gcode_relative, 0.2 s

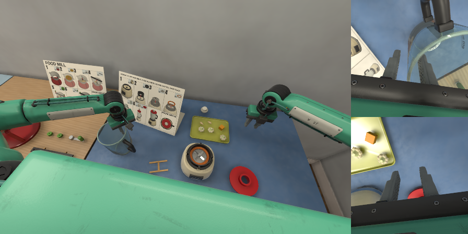R 563 -288 981, 0 0 -100, -4 -100 0, 36. L 422 333 955, -3 4 -100, -69 72 5, 33. Base. Head 12 54. Camera 126 15 1569, 57 12 -82, 20 -98 0

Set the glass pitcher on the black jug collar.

T2 G91 G1 X-0.2 Y0.9 Z-10.4
